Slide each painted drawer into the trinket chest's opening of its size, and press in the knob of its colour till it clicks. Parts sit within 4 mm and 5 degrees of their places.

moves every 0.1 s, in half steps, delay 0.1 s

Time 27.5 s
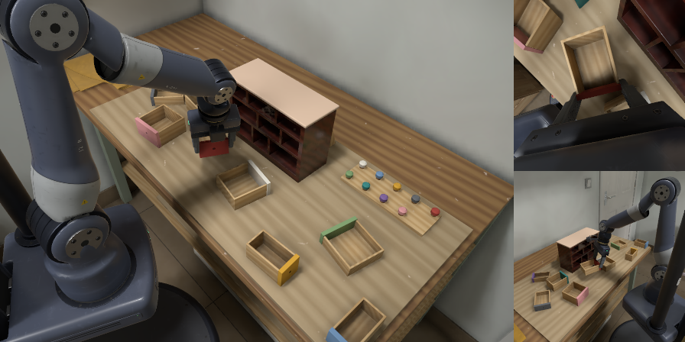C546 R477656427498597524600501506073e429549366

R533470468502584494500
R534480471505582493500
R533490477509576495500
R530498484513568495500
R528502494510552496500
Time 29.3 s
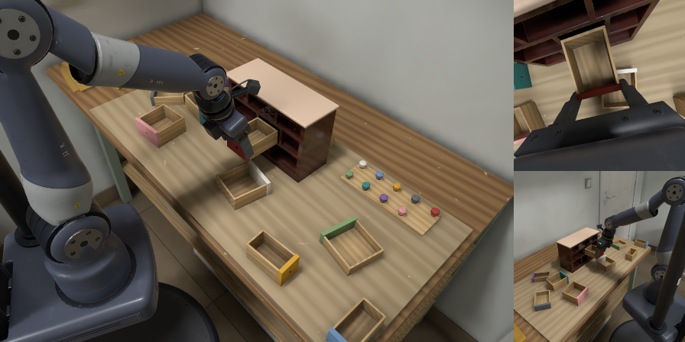C546 R491652423525594522568500427073e426549363

R525498519
R532498526
R535498530
R535498530
R532498526
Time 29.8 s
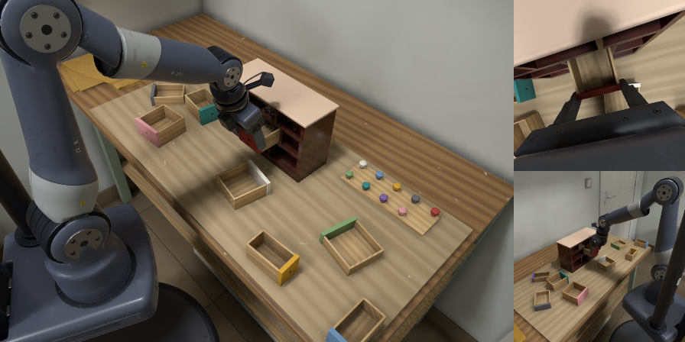C546 R500652431524594522568500427073e433550369

R529498523
R525498519
R519498517
R510500508
R504498502
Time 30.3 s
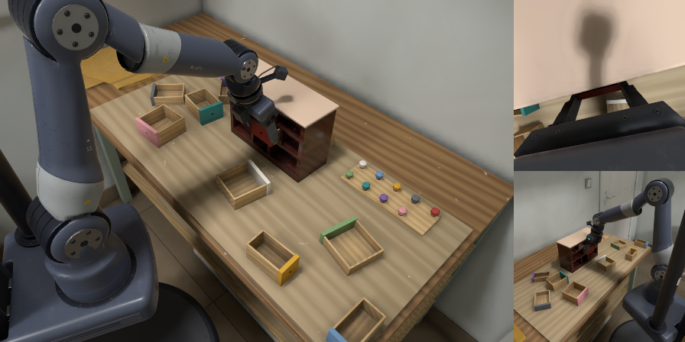C546 R505652436524594522568500427073e438552374

hold
hold
R499500497500500500514
R499500497500500500511
hold
hold
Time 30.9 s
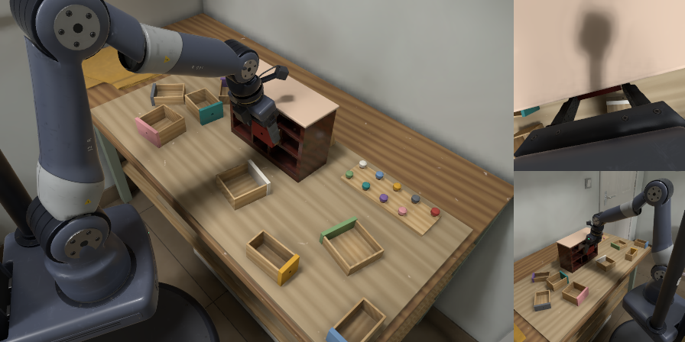C546 R505652435524594522568500427084e438552374

hold
R490502492
R482506486503502499500
R479506483
R482508482
R490506487
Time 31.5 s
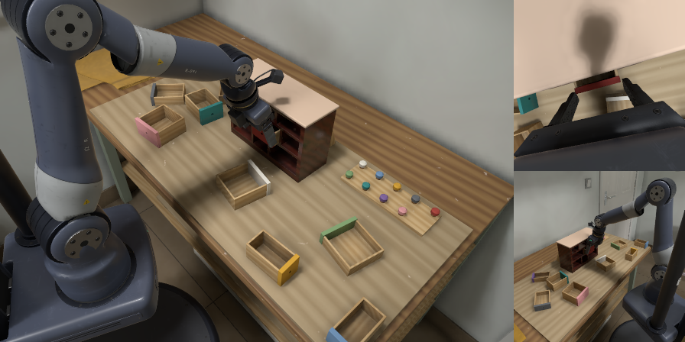C546 R502653433525594523567500426084e435551371

hold
hold
R498498499
hold
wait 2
R501500498502500501472
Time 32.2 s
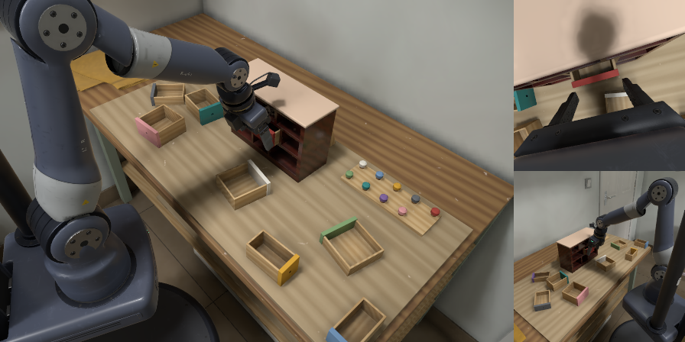C546 R501654432525594523567500426084e435551371

hold
R501498498500500500500
hold
hold
hold
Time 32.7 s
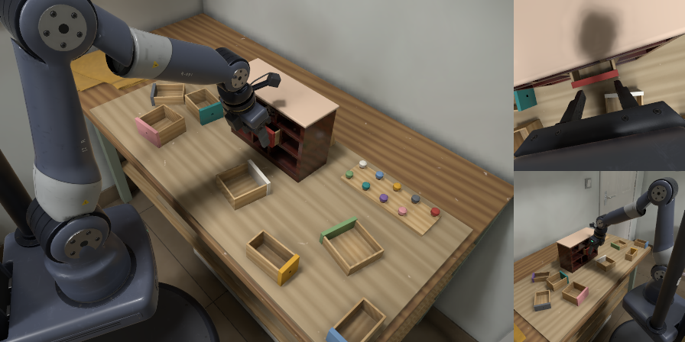C546 R501654432525594524567501426056e435551371

R502500501
R507500505
R511500511
R514498514
R515498517
R515498515
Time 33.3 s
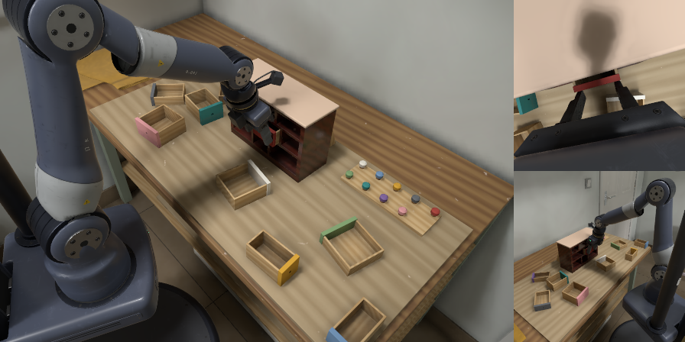C546 R504654435525594523567501426056e438552374

R515498511
R510500506
R506500502
R502498501
hold
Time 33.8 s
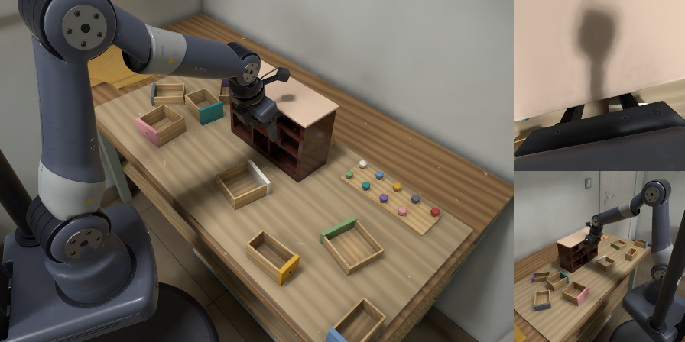C546 R507654437525594523567501426056e440553375

hold
hold
hold
R491496481499508502540
R483492458498520504540
R489484426500542506540
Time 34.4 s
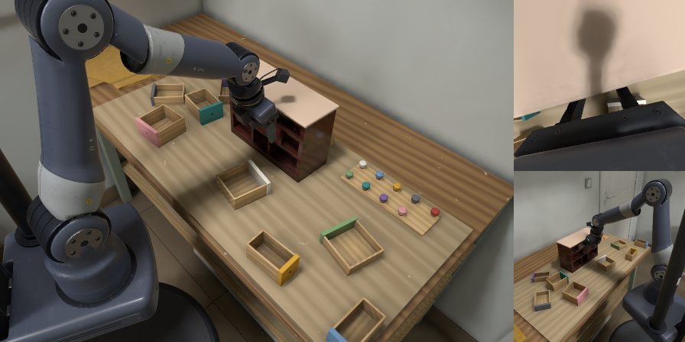C546 R505653433525594521562501422066e437552373

R505480398498562510540
R526480385496572509535
R545486387497576507500
R560492393496578505500
R573498398495580502500
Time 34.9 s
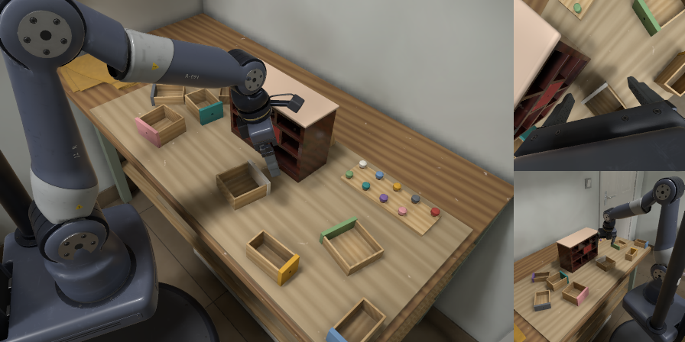C546 R513649405526597502501502400110e435550366

R579506409494580500500
R584512418494578498500
R591522427493578495500
R591532436492576492500
R583540450493570491500
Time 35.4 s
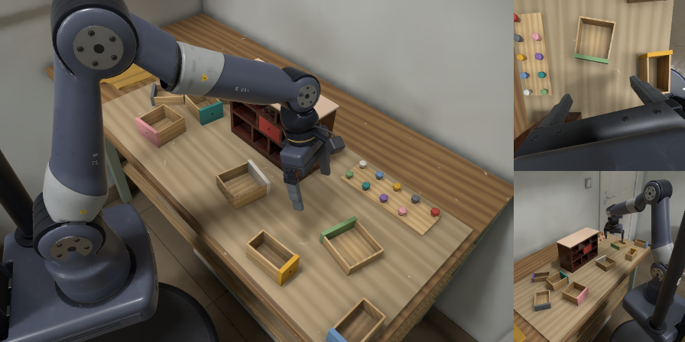C546 R536654384521596480434499425110e455557369

R569542464495558491500
R545540480496536494500
R524534488497518497500
R508518497499508497500
R503506499
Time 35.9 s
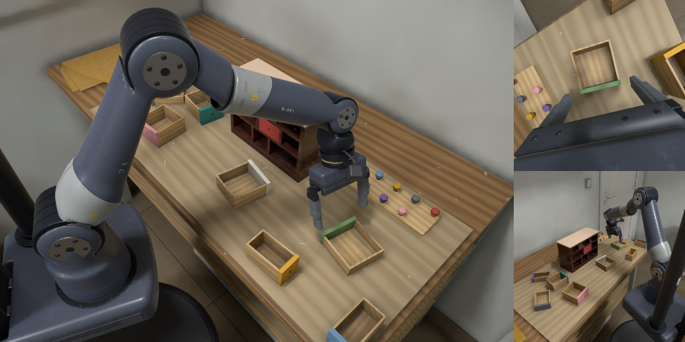C546 R547663379517594470414500449110e468565372

R500500500
hold
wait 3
R499508497
R499520497
R499530497
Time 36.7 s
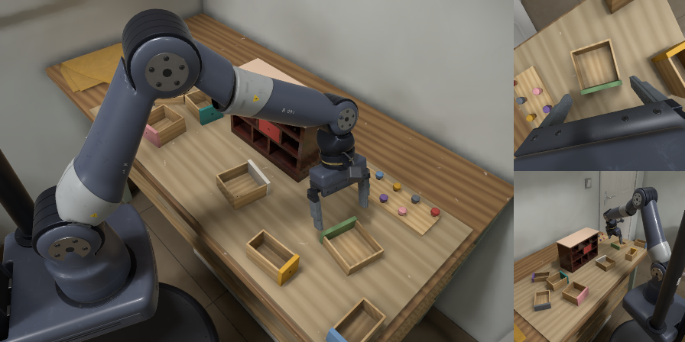C546 R547665379518594470414500449110e469566373

R497534497
R497536497
R499536497
R500532500
R500524500
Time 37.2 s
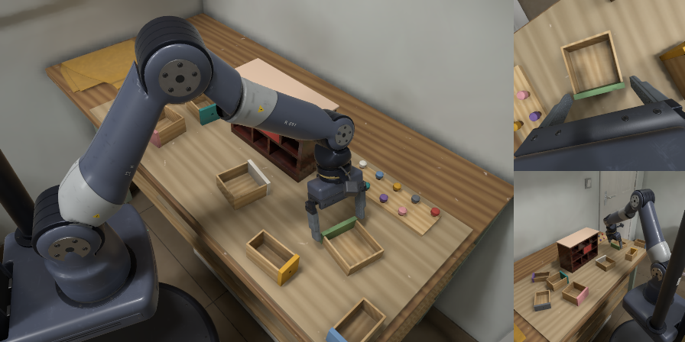C546 R547674379518594470414500449110e473569374

R500512500
hold
R498498499
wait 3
R498500499500500500460
R498500499500500500460
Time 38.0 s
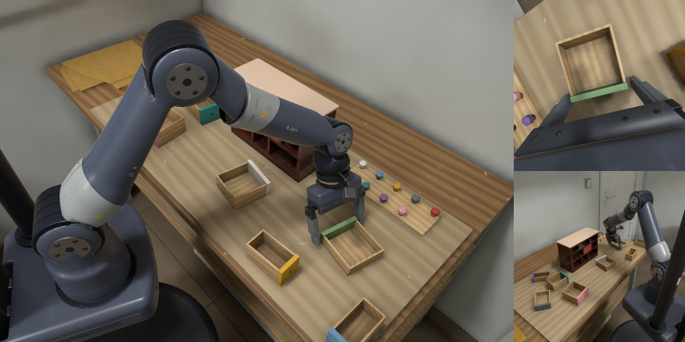C546 R547677379518594470414500449105e474570374

R498498499500500500460
R499498497500500500460
R499498497500500500490
R500498500500500500490
R493488501500494500490
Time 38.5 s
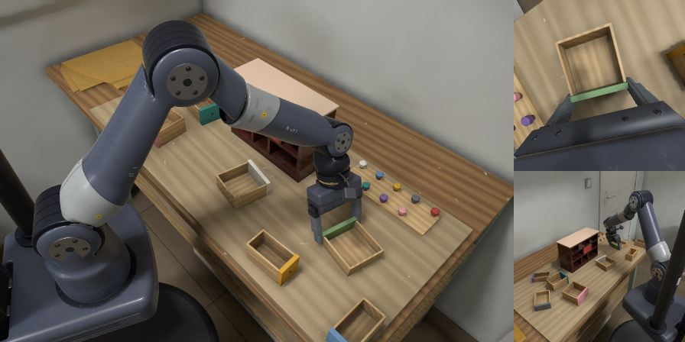C546 R547677379517594470414500449093e474570374

R480470502502484501500
R451454508503468503500
R419446518504448506500
R394442530505434509500
R386444539506430507500
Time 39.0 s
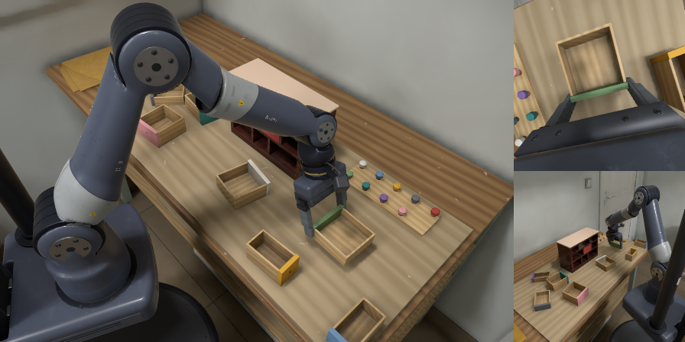C546 R531665383523595481439499421093e455557370

R386448546504430506500
R385450552503430503500
R385452563504428502500
R391456574502426501500
R400456584503426499500
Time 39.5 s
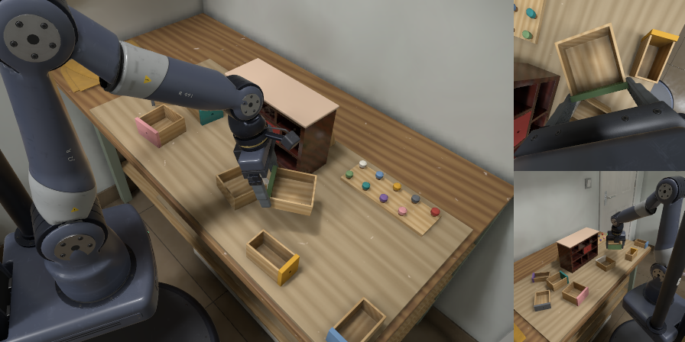C546 R504653396528596499495500400093e425548360

R409454590503422497500
R427456591504424495500
R447464595503428493500
R474474584502444494500
R500484563503466497500
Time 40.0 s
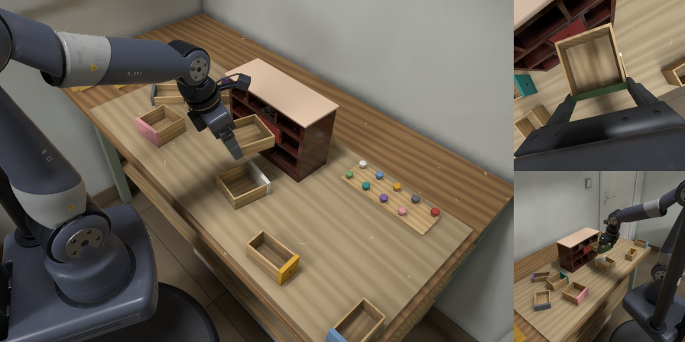C546 R483642422526594521562500422093e417548355

R510492539503484499500
R506496516
hold
hold
hold
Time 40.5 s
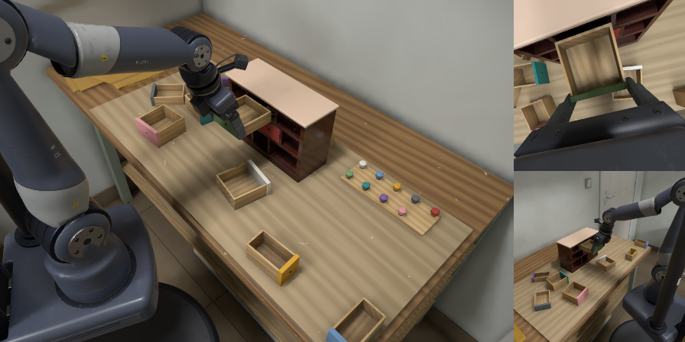C546 R485641427525594523568500426093e419548357

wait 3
R504502502
R509504504
R514502508
R517500511
R526500522
R533500529500500500500
